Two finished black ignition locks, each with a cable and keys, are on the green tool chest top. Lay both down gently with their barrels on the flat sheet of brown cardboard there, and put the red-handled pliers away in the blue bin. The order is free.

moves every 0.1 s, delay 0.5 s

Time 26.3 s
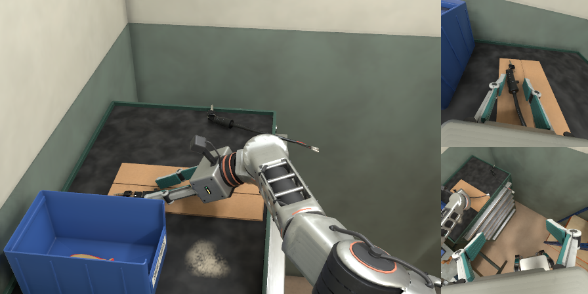C537 R608603426468583546579496561144e703571430 L467677447418551526531500595045e544632349

L534497561501511501500e514502537
L534502561501511501500e516504540
L534504561501511501503
L534506560501512501500
L535507560501512501504
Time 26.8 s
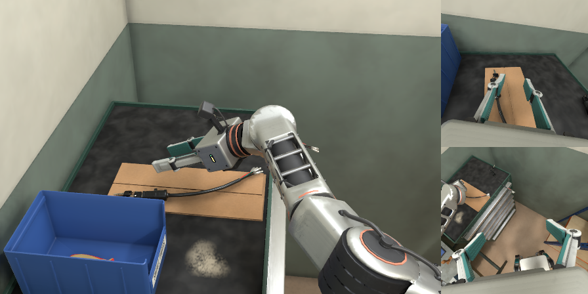C537 R609603425468583546579496561144e703571430 L474662458423551538544500590049e546627350

L535507559501512501500
L535506559501512502500
L534505556501512502500
L530506551501511501500
L522504539501508501504
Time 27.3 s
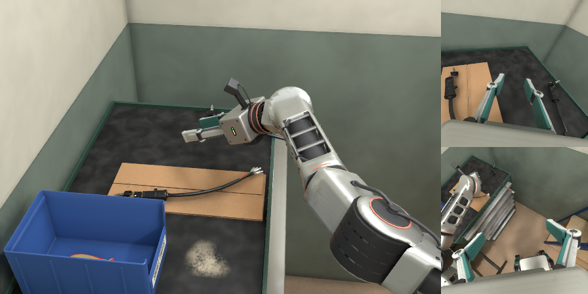C537 R609603425468583546579496561144e703571430 L488663485430550551559500581053e553629368

L515503526501505501500
L508500513501503501497
hold
L500500501
L500501501
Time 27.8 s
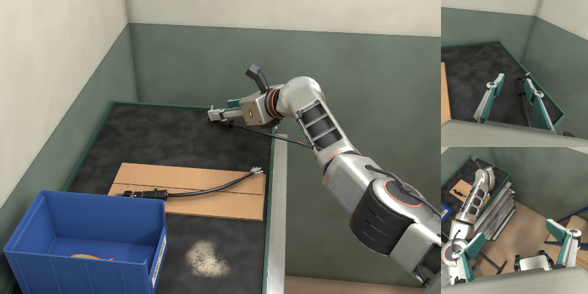C537 R609603425468583546579496561144e703571430 L502666510439548563572500570057e564636386

hold
hold
hold
L499507502
L497515503500499500500
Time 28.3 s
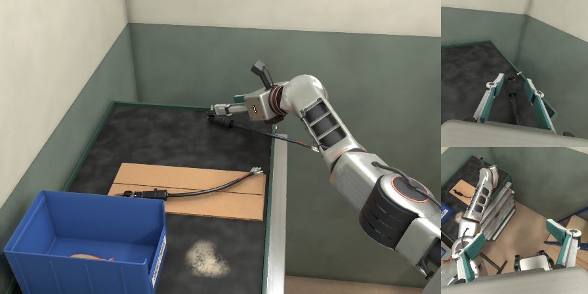C537 R609603425468583546579496561144e703571430 L505666514441547565574500567054e569639391

L496523505
L495526505501498500500
L496523503
L499520501
L500515500500500500500
L500513499
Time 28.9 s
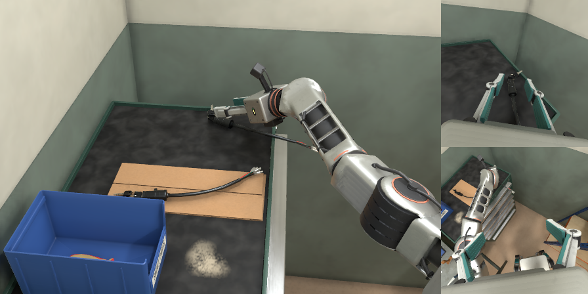C537 R609603425468583546579496561144e703571430 L505670515441547565574500567054e570641392

L500509500
hold
L500501500
hold
hold
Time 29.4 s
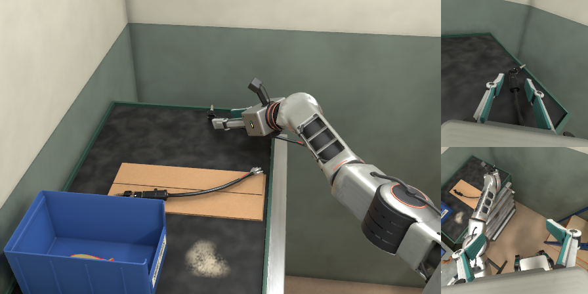C537 R609603425468583546579496561144e703571430 L504679516440547565573500568054e572646395

L500500500500500500460
L500500500500500500460
L500500500500500500460
L500500500500500500469
L500500500
hold
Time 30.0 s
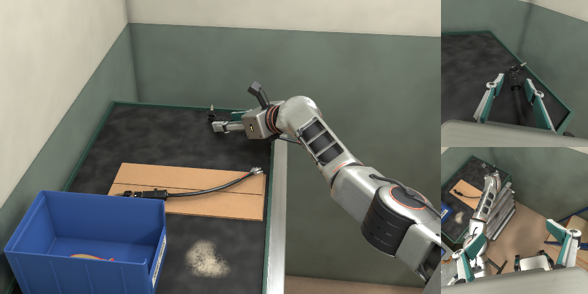C537 R609603425468583546579496561144e703571430 L504680516440547565573500568054e572647395

L500498500
L500490499
L500479498500499500500
L501464494500495500500
L500455488500490500500
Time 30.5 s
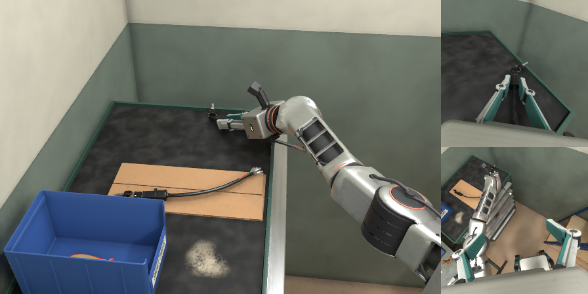C537 R609603425468583546579496561144e703571430 L504680516440547565573500568022e572647395

L491455474500485500500
L479463460500482500500
L465476449500482500500
L458486446500483499500
L454496445499484499500
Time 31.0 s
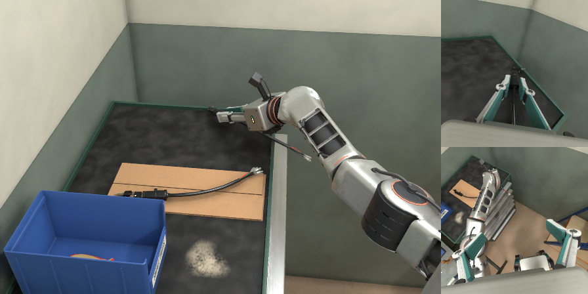C537 R608603425468583546579496561144e703571430 L504672515438547563571500570022e572644394

L453502446499485500500
L454505446499485500500
L455504447500485500500
L457504450500486500500e488496483
L460504454500487500500
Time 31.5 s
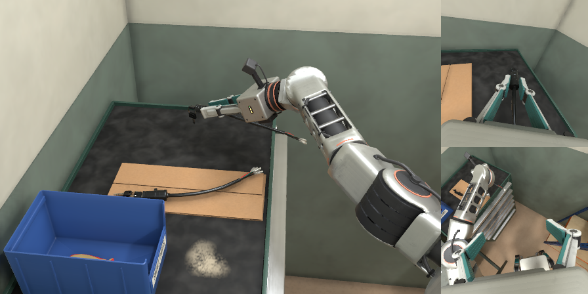C537 R608603425468583546579496561144e703571430 L494660499425547548554499584022e566632387

L470504465500490500500
L480503476500493500500
L491501488500496500500
hold
hold
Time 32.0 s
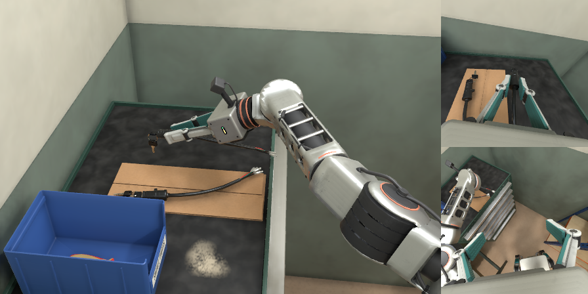C537 R609603425468583546579496561144e703571430 L473661474416547528532500595022e559631377

L500500499
hold
hold
hold
hold
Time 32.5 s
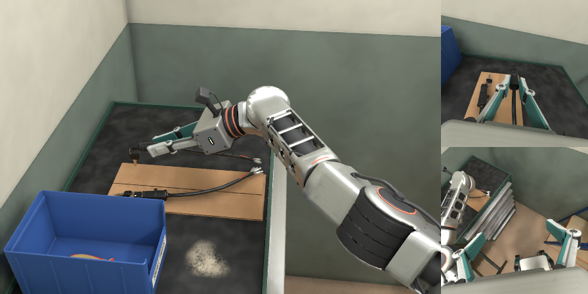C537 R609603425468583546579496561144e703571430 L466662465414547521524500597022e557630374

L496507498
L493515496
L494524493
L498527493
L505527495
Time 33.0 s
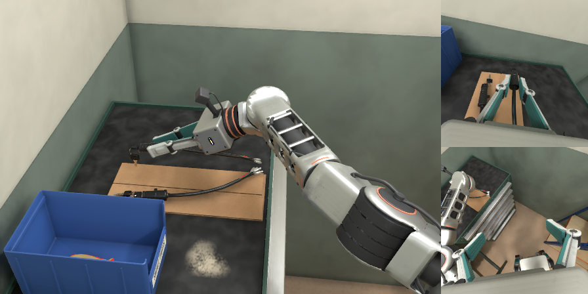C537 R609603425468583546579496561144e703571430 L466662465414547521524500597022e557630374

L510526498
L509524499
L506521499
L502517500
L502518500
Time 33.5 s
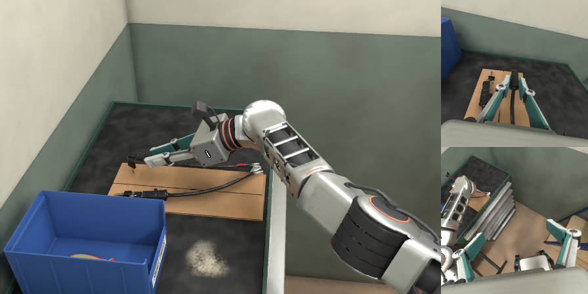C537 R609603425468583546579496561144e703571430 L464669463414546521524500597022e555633372

hold
L501518501498500497524
hold
L500515501
hold
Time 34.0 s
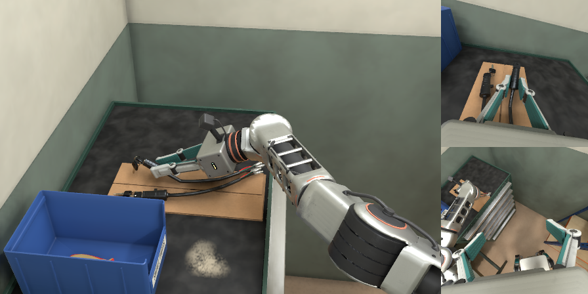C537 R609603425468583546579496561144e703571430 L467674462413545522524499597022e553634370

hold
L500499500
hold
hold
hold
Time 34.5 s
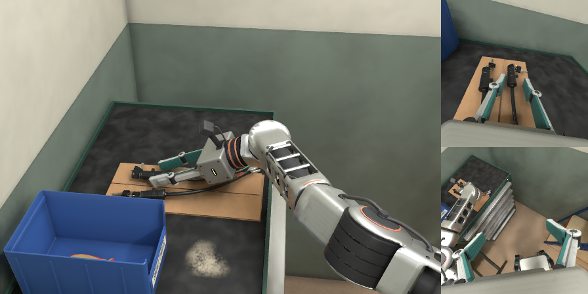C537 R608603426469583546579496561144e703572430 L467679463414546521524500597046e552636370

hold
hold
hold
L500501500
L500501500
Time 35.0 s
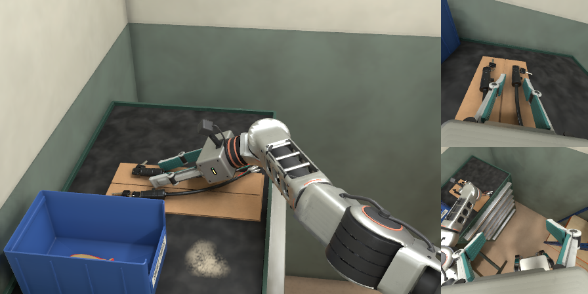C537 R609603425468583546579496561144e703571430 L467679463414547521524500597046e553636370

hold
hold
L499492500
L500481500
L502464498
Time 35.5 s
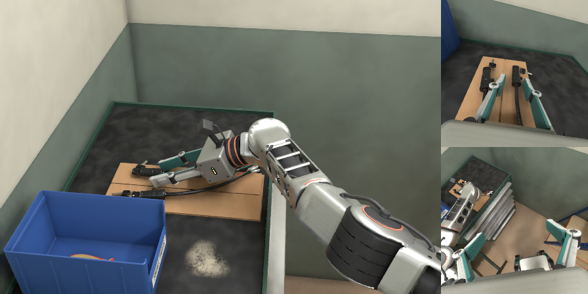C537 R609603425468583546579496561144e703571430 L467679463414547521524500597046e553636370

L506452496
L516445490
L526446485
L532452482
L534461482
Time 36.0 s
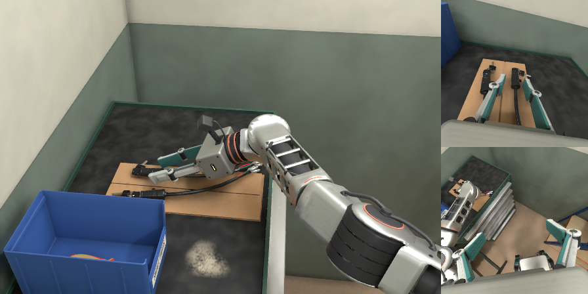C537 R608603425468583546579496561144e703571430 L467675463414547521524500597046e553635370

L527473486
L519483491
L509492495
hold
hold
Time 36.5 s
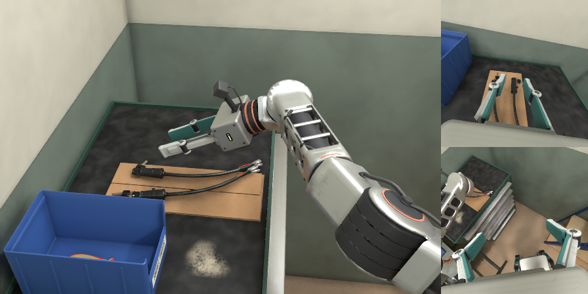C537 R609603425468583546579496561144e703571430 L476652457414547522524499597046e553621363

hold
hold
hold
L501500500
L501499501
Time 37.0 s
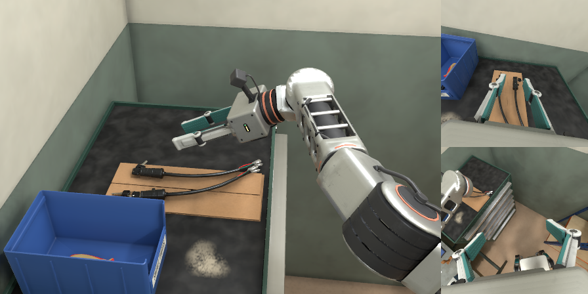C537 R609603425468583546579496561144e703571430 L483647454414547521524500597046e553614357

hold
hold
hold
hold
hold
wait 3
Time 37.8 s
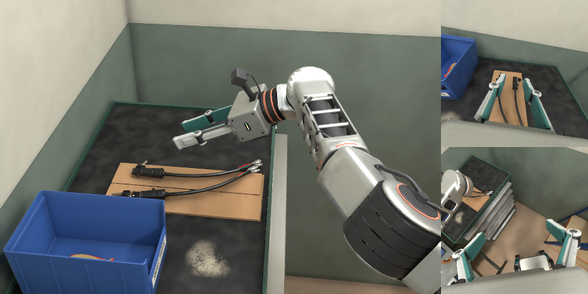C537 R609603425468583546579496561144e703571430 L483646455414547521524500597046e554614358

hold
hold
hold
hold
hold
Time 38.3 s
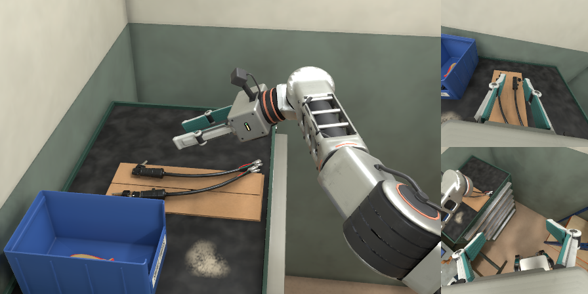C537 R609603425468583546579496561144e703571430 L483646455414547521524500597046e554614358

done
